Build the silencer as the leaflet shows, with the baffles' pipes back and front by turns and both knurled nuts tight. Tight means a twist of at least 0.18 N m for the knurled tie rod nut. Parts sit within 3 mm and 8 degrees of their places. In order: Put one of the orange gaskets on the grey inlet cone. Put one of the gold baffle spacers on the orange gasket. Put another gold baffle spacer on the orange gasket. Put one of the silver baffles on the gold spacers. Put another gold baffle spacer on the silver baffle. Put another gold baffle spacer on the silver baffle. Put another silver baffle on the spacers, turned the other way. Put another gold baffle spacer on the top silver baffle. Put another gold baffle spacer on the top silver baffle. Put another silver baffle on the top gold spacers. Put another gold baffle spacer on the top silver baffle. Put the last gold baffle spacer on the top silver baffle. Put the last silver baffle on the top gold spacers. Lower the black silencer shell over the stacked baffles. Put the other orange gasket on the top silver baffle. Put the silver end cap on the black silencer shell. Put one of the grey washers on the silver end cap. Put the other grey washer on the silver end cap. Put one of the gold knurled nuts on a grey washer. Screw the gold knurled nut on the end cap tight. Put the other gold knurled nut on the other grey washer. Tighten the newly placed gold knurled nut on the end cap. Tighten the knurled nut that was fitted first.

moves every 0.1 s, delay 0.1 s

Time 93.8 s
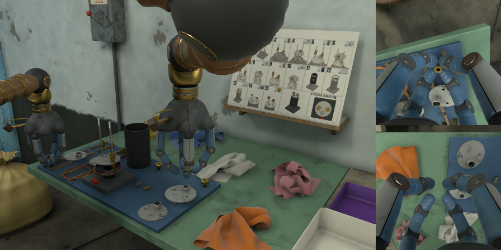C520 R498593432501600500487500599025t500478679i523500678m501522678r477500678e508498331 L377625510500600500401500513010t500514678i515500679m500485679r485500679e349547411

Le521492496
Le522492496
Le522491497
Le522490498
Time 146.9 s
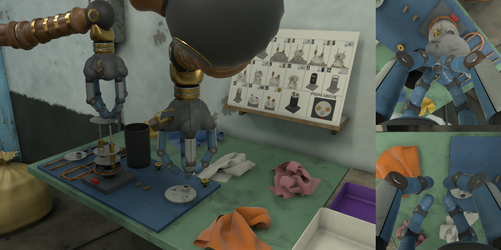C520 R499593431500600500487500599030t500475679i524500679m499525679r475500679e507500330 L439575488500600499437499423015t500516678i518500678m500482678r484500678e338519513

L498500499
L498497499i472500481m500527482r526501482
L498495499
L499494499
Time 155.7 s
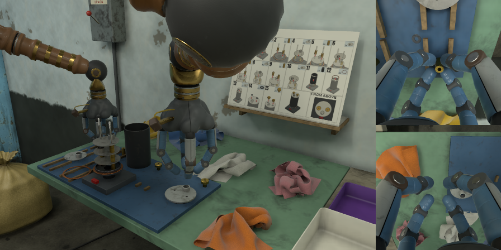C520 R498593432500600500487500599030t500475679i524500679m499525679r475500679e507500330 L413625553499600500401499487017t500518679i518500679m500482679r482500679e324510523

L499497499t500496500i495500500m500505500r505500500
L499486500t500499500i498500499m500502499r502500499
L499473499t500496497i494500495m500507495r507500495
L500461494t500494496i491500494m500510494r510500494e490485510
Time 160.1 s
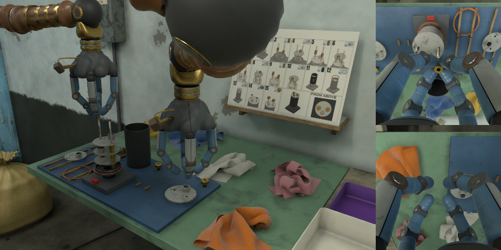C520 R499593431500600500487500599030t500475679i524500679m499525679r475500679e507500330 L430573487499600500401499487010t500515678i515500678m500486678r485500678e333504526

L498495500
L498493500t500494496i493500497
hold
hold
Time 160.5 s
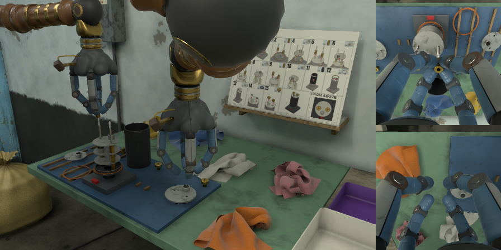C520 R499593432500600500487500599030t500475679i524500679m499525679r475500679e507500330 L430571488499600500401499487010t500515678i515500678m500485678r485500678e333504526

hold
L499500500
L500501500
L500503500
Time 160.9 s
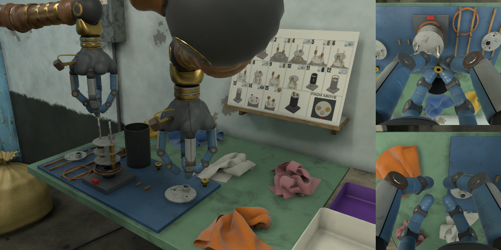C520 R499593431500600500487500599030t500475679i524500679m499525679r475500679e507500330 L430571487499600500401499487010t500515678i515500678m500485679r485500678e333504526

L499505500
L498505500
L498504500
hold
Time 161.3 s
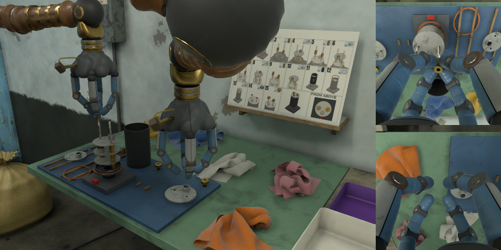C520 R499593431500600500487500599030t500475679i524500679m499525679r475500679e507500330 L431573488499600500401499487010t500515678i515500678m500485679r485500678e333504526

hold
hold
L498509500t500491496i489501494m501513493r512499494
L497519499t500489494i486501492m501515491r514499492
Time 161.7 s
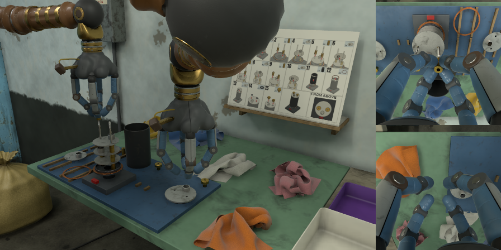C520 R499593431500600500487500599030t500475679i524500679m499525679r475500679e507500330 L431574488499600500401499487010t500515678i515500678m500485679r485500678e333505525

L497525499m501516491
L497525499r514500492e499506496
L497524499
L498515500
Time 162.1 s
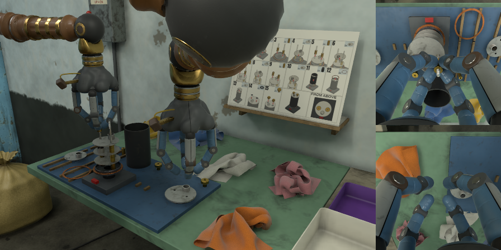C520 R499593431500600500487500599030t500475679i524500679m499525679r475500679e507500330 L430585488499600500401499487009t500514678i514500678m501485678r485500678e332508523

L498507500
hold
hold
hold
Lt500492496i490500495m500512493r511501494
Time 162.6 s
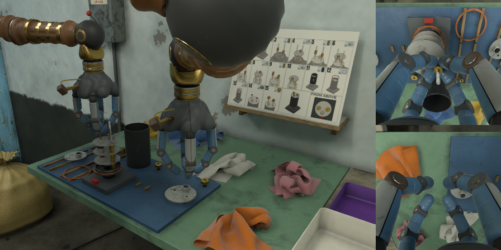C520 R499593431500600500487500599030t500475679i524500679m499525679r475500679e507500330 L430588488499600500401499487009t500514678i514500678m501485678r485500678e332509522

Lt500497499i496500498m500504498r504500498
Lt500501500i501500500m500499500r499500500
Lt500501500i501500500m500499500r499500500
Lt500502499i502500499m500499499r498500499
Lt500502499i502500499m500498499r498500499
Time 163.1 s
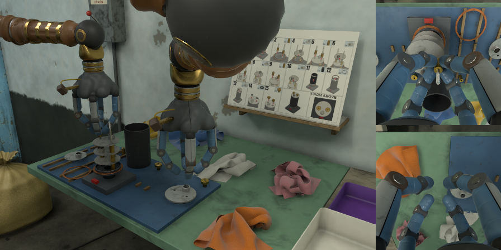C520 R499593431500600500487500599030t500475679i524500679m499525679r475500679e507500330 L430588488499600500401499487013t500516678i516500679m500483679r483499679e332509522

Lt500505500i505500500m500494500r495500500
Lt500505501i505500501m500494500
Lt500504501
Li503500501r498500501
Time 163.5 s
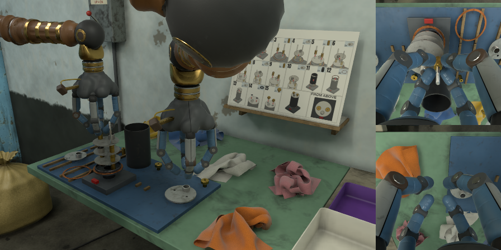C520 R499593431500600500487500599030t500475679i524500679m499525679r475500679e507500330 L430588488499600500401499487020t500519678i519500678m500480678r480499678e332509522

L499497500m500500501
L499484500
L501470502t500501500
L510466512
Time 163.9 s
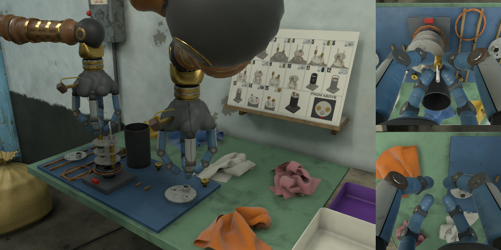C520 R499593432500600500487500599030t500475679i524500679m499525679r475500679e507500330 L430585488499600500401499487026t500522679i522500679m500477679r478499679e332508523

L519470524e517480511
L525481534e521480510
L529490540e522483507
L531494542e523485504
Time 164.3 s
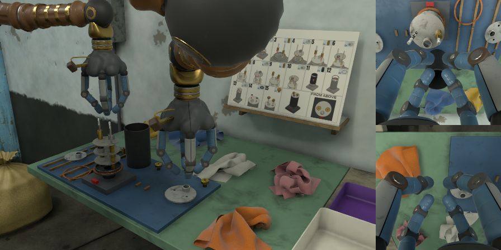C520 R499593431500600500487500599030t500475679i524500679m499525679r475500679e507500330 L438573497499600500401499487026t500523678i523500679m500477679r478499679e338501527

L530494541e524485503
L525495534e522487502
L519496527
L510498514
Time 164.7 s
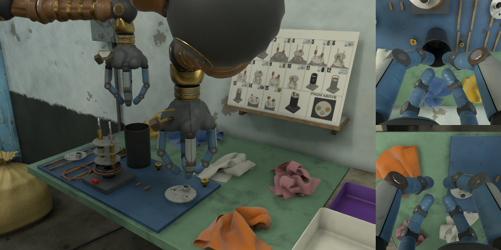C520 R499593432500600500487500599030t500475679i524500679m499525679r475500679e507500330 L451571514498600499401498487026t500523678i523500679m500477679r478499679e348494529

L502498504
hold
hold
L498500500
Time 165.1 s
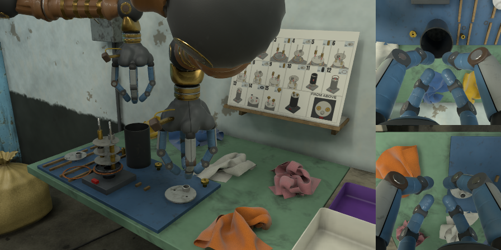C520 R499593431500600500487500599030t500475679i524500679m499525679r475500679e507500330 L454570518499600499401499487026t500523678i523500679m500477679r478499679e350493529

hold
L498500500
L498500500
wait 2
L499505500t500505501i506500500m500494500r494501500
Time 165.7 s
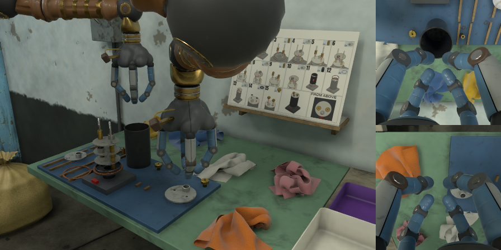C520 R499593431500600500487500599030t500475679i524500679m499525679r475500679e507500330 L454571518499600500401499487026t500523678i523500679m500477679r478499679e350493529

L499511499t500511501i511500500m500489500r488501500
L499517499t500516500i516500500m500484500r484500500
L499520499t500517500i518500500m500482500r482500500
L499521498t500518500i519500500m500481500r481500500
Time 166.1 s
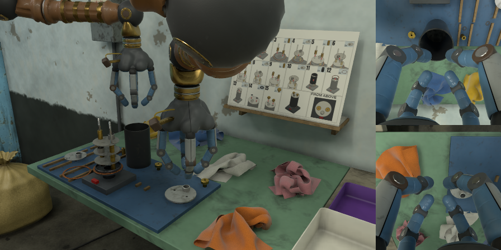C520 R499593431500600500487500599030t500475679i524500679m499525679r475500679e507500330 L454574518499600500401499487040t500530679i529500679m500471679r471500679e350495527

L499519499t500517500i519500500m500481500r481500500e504505495
L499516499t500518500i519500500m500481500r481500500
L498511499t500516500i517500500m500483500r483500500
L498506499
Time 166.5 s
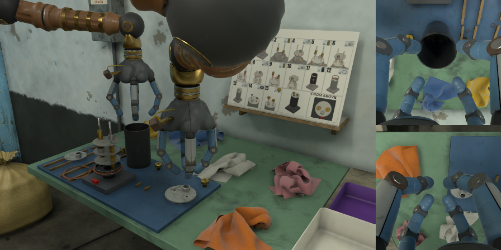C520 R499593431500600500487500599030t500475679i524500679m499525679r475500679e507500330 L454584518499600500401499487090t500556679i554500679m500446679r446500679e351498525

L499501500
hold
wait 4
L498498500
hold
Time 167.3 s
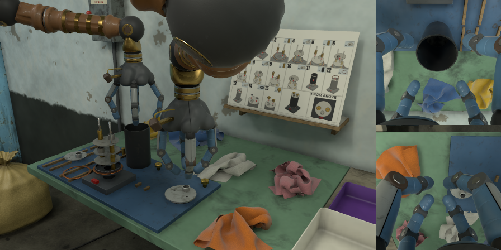C520 R499593431500600500487500599030t500475679i524500679m499525679r475500679e507500330 L454586518499600500401499487112t500566679i565500679m500435679r435500679e351499525

hold
hold
L500512498
L500524497
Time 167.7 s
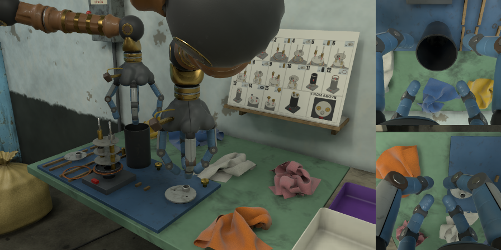C520 R499593431500600500487500599030t500475679i524500679m499525679r475500679e507500330 L454586518499600500401499487112t500566679i565500679m500435679r435500679e351499525

L499526497
L499521499
L498518499e505504495
L498516499
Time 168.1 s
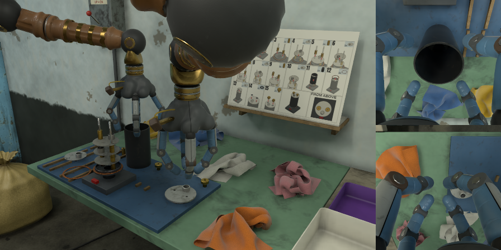C520 R499593431500600500487500599030t500475679i524500679m499525679r475500679e507500330 L455597517499600500401499487112t500566679i565500679m500435679r435500679e353503521

L498509499
L498503500
hold
hold
Lt500497500i497500500m500503500r503500500
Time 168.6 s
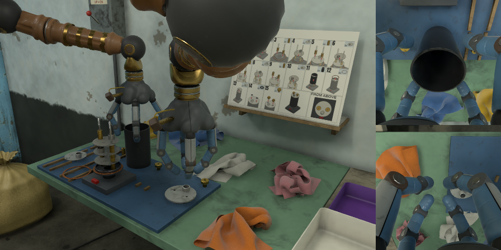C520 R499593431500600500487500599030t500475679i524500679m499525679r475500679e506500330 L455600517499600500401499487112t500566679i565500679m500435679r435500679e353505520

Lt500494500i495500500m500505500r505500500
Lr505500500
Lt500494500i495500500m500505500r505500500
Lt500494500i495500500m500506500r505500500
Lt500494500i495500500r505500500
